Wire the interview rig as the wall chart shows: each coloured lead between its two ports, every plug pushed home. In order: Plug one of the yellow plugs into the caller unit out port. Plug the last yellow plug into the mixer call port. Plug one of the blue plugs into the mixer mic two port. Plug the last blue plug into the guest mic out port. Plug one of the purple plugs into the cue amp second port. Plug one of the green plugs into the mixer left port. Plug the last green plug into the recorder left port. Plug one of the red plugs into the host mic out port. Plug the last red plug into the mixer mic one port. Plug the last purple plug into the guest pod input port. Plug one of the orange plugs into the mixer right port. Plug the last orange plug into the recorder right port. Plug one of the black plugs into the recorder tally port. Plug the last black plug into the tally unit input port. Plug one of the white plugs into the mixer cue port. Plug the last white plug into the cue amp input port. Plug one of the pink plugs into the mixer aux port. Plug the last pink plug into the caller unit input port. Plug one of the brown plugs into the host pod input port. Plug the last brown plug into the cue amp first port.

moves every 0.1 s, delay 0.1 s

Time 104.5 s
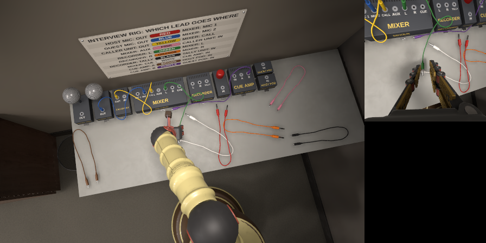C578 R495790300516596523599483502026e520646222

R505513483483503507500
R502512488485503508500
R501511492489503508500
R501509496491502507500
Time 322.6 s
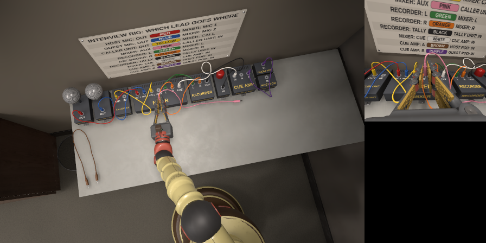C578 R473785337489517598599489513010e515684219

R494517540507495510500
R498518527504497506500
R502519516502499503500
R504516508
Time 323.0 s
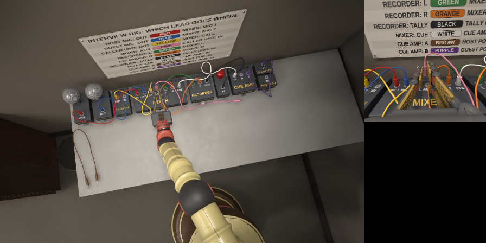C578 R469794352481507598598500519010e513701232

R503511504
R502505501500500500500
hold
hold
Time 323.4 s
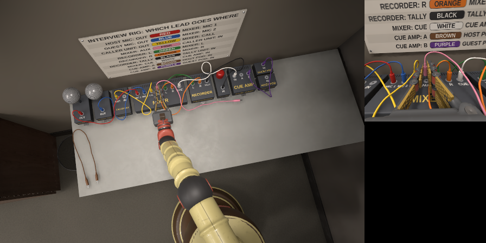C578 R470799353481507598598500519010e513706235

hold
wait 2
R502497499
R503497500
R503497500
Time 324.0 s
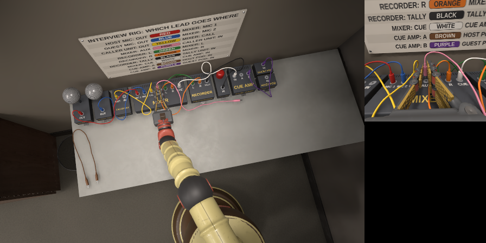C578 R470798354481507598598500519010e513706235

hold
hold
hold
R501500498
R501502498
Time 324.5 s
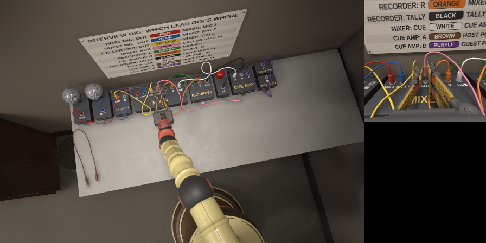C578 R471798354481507598598500519010e513706235

R501504499
R501504499
R501504498
R501504497
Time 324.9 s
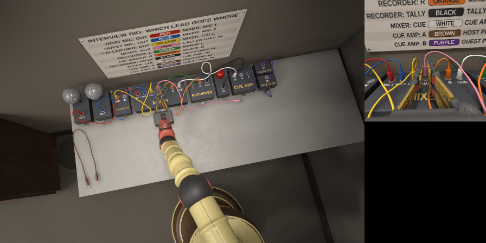C578 R471801354481507598598500519010e513708236

R501504497
R502506497499500500500
R502508497
R503508496498500499500
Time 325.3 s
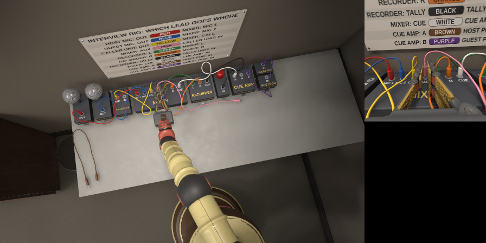C578 R470802354481506598598501519010e512710237

R503506496498500499500
R503508496
R503510496
R503511496
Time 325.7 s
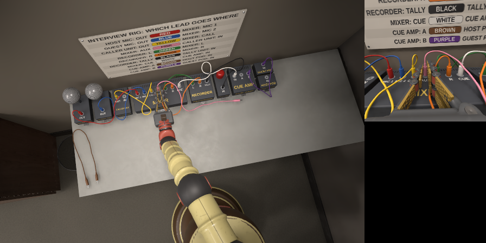C578 R470804354480505598598500520010e512711237

hold
hold
R503507495
R503508496
R503509496
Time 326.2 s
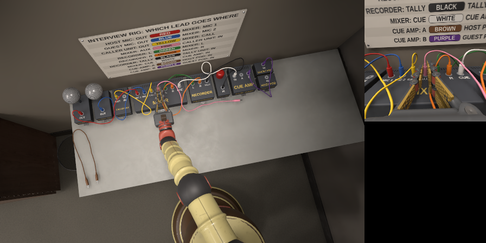C578 R470804354480506598598500520010e512712237

R503511495
R503512495
hold
hold
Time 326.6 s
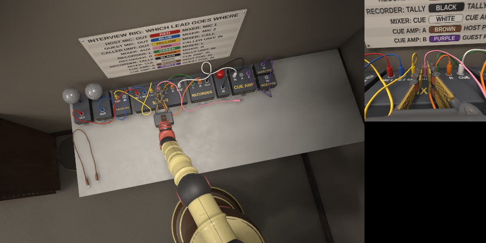C578 R470804354480505598598500520010e512712238

R503503496
R503496497
R503494497
hold
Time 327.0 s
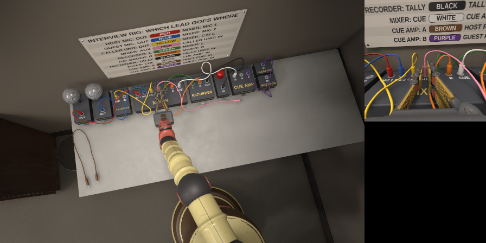C578 R470804354480508598598500520010e512710237

hold
R502496497
R501496497500500500500
hold
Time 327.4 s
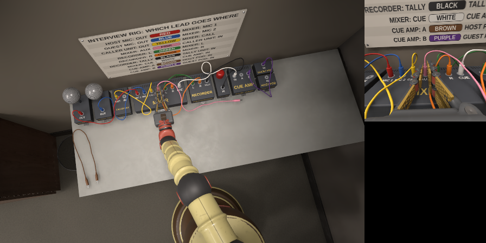C578 R470804354480508598598500520010e512710237

hold
R502496497500500500514
R502496497500500500510
hold
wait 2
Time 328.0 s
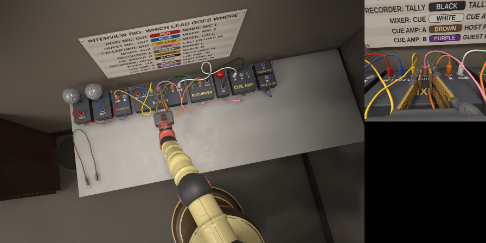C578 R471804353480508598598500520015e512709237

hold
R500499501
hold
hold
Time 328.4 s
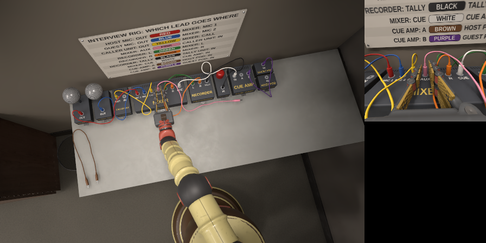C578 R471804353480508598598500520021e512709237

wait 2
R503493485
R505488471499501499503
R506479466496504497500
R507473468492507494500
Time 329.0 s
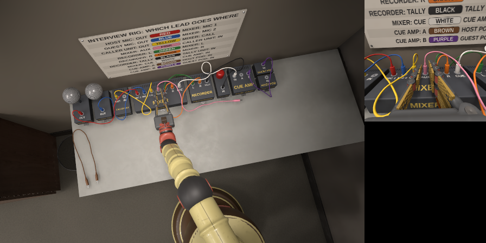C578 R472802348481509598598500519021e513705233

R509469472489509492500
R514469476487510493500
R523471483486512494500
R531476489486513496500
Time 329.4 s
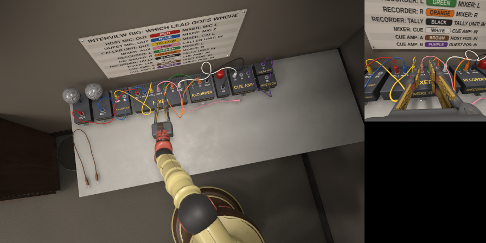C578 R477789335496527596599491507024e515681219

R536484496486513498500
R539491502485513499500
R540494506486514500500
R540495506486514501500
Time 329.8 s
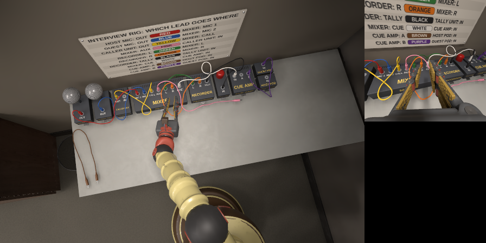C578 R493784334514546588599487491024e520670218

R542495505487514503500
R545494504487515504500
R546493505488515504500
R546493506489515505500
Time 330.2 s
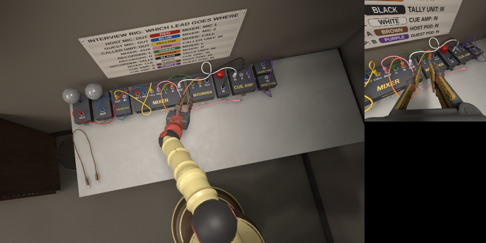C578 R508783337527561575596488475024e523664221

R546493506489515505500
R546493506490516505500
R545493506490516505500
R544494505490516505500
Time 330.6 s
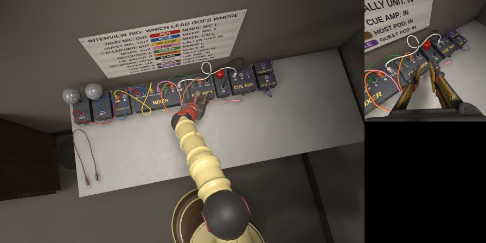C578 R528780340537574557589489457024e529658227

R543493505491515506500
R543494504491515507500
R542493503491514508500
R540494504491513509500
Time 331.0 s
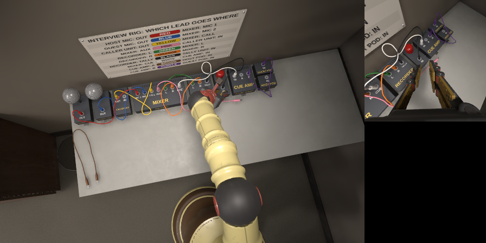C578 R546779343540584536579489439024e536657234

R538494504492513511500
R537497505492512512500
R535501505492510513500
R532506504492508513500
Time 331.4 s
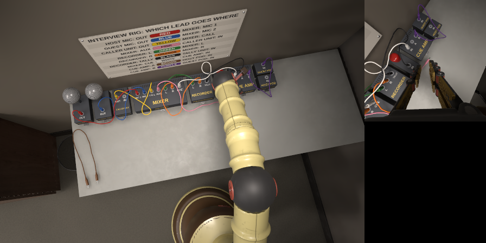C578 R562777346531593518567491427024e546659242

R525511502493506512500
R517514501494505511500
R509516500495503509500
R504514499497503507500
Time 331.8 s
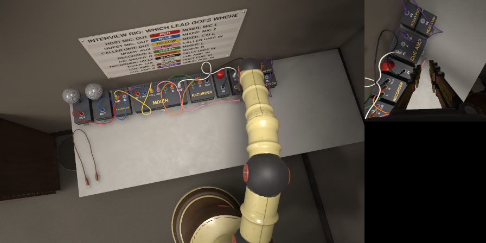C578 R573782348514599504561494421024e556666250

R502509498500513504500
R501501498502526501500
R500498499503538500500
R500498499504547500500
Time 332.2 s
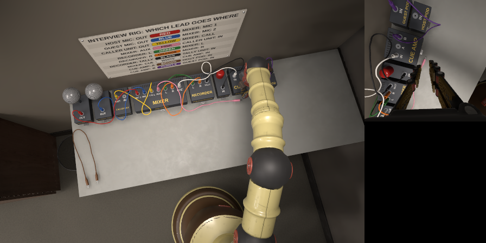C578 R574787348508600500544497410023e559669253

R500499499504551501500
R501498499505551501500
R501498499504551500500
R501498499504551500500
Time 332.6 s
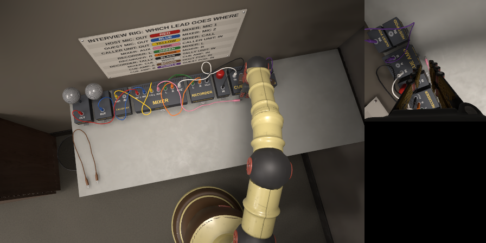C578 R574787348507600501473503404024e559670253

R500499500504552500500
R501499499504552500500
R501498499504551501500
R501498499505551501500
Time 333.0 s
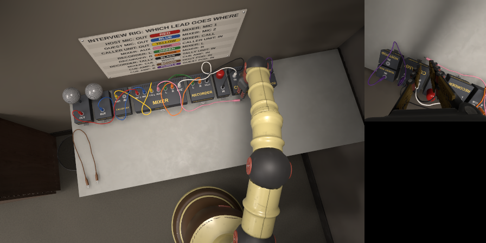C578 R574787348508600501414507450023e558670253

R501498498505551500500
R500499498504551500500
R500498498504552501500
R500498499504552501500
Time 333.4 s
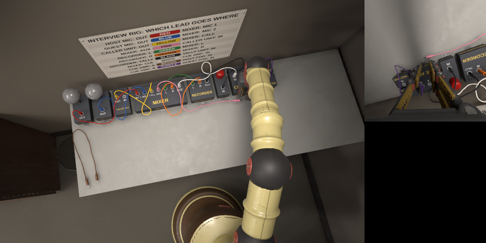C578 R574787348508600501403507524023e558670253

R501498498504551500500
R501499498504550500500
R501499499504547501500
R501498499504542501500
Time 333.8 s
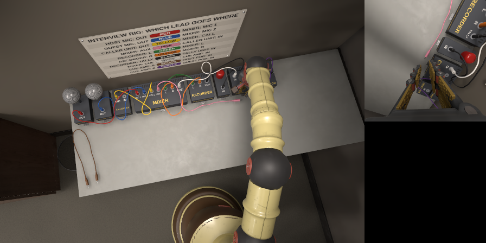C578 R574787347508600501447504585023e558670253

R501498499503530500500
R501498499502518500500
R500498499501508500500
hold
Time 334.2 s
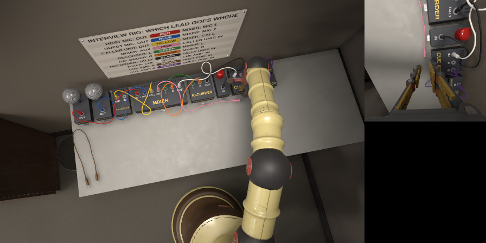C578 R574787348508600501492499600023e559670253

hold
hold
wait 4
R496505494502500500494
R492512490504500501500
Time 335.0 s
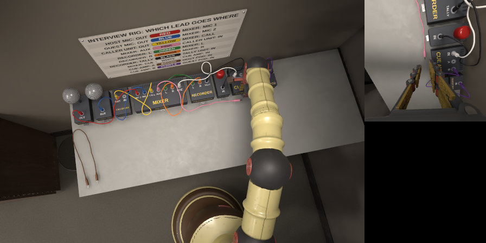C578 R574787348509600501492499600024e559670253

R490515487507499501500
R491515489510498501504
R493517492511498501500
R495519496509499501500
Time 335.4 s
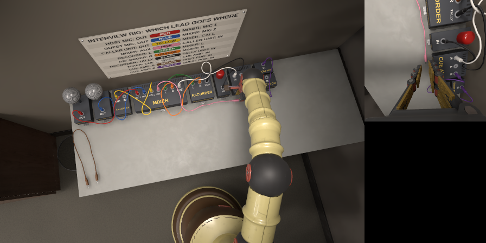C578 R570793344507599511491489599017e557667248

R498520499506500500500
R499519501503500500500
R500516500
R501512500
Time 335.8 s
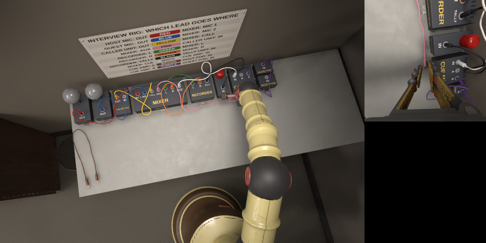C578 R568802343507598521490480598018e557668248

R502507500
R502504500
R501501500
hold
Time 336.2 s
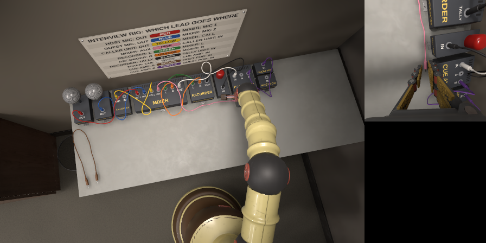C578 R568807344507598521490480598018e557671250

hold
hold
R501499499
R501502499
R501504500
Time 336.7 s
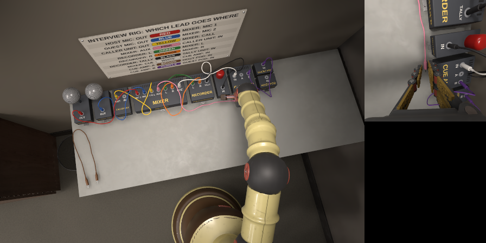C578 R568807344507598521490480597018e557671250

R501504500
R502503500
R502504500
R502504500
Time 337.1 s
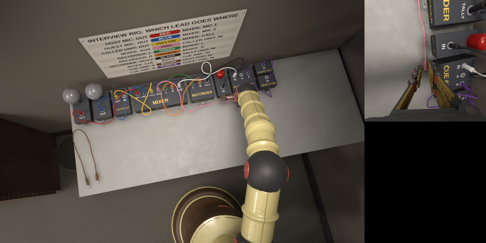C578 R569810344507598521490480597018e557672251

R501504500
R501503500
R501504500
R501504500
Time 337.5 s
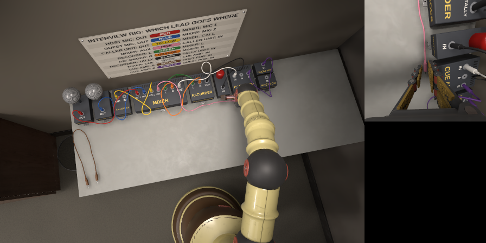C578 R569812345507598521490480597018e558674252

R501504500
R501504500
R501504500
R501504500
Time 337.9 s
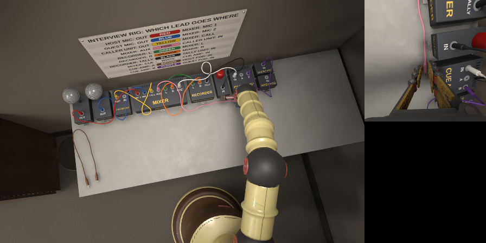C578 R569815345507598521490480598018e558676253

R501504501
R501503501
hold
hold
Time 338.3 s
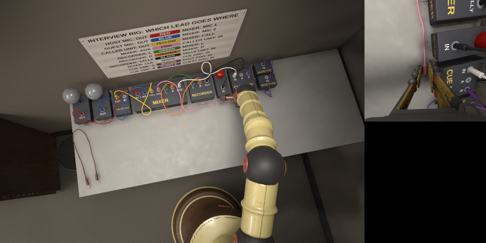C578 R569817346507598521490480598017e558677255

hold
R500499498
R500500499
R501501498495500500500
R501501498490500499500
R501501497487500499500
